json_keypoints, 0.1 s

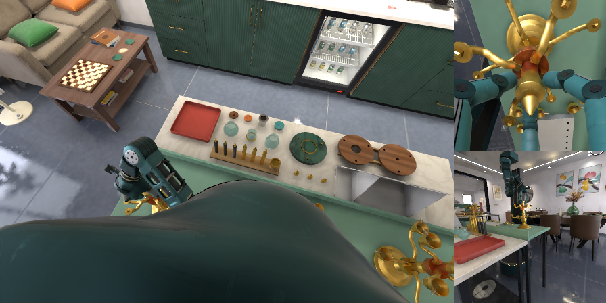R 198 344 1034, 0 0 -100, 79 -61 0, 35, tips 0 -25 152, 22 13 152, -22 13 152. Base. Camera 91 18 1719, 44 13 -89, 28 -96 0
{"arm": {"points": [198.0, 343.3, 1153.6, 176.3, 360.5, 1033.7, 219.7, 327.2, 1033.5], "thumb": [0.0, -25.5, 152.0], "index": [22.2, 12.8, 152.4], "middle": [-22.4, 12.9, 152.2]}, "base": [0.0, 0.0, 0.000]}

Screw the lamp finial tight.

{"arm": {"points": [198.0, 343.5, 1153.6, 179.2, 358.5, 1033.7, 216.8, 329.5, 1033.5], "thumb": [0.0, -21.5, 152.0], "index": [18.2, 10.8, 152.4], "middle": [-18.3, 10.9, 152.2]}}
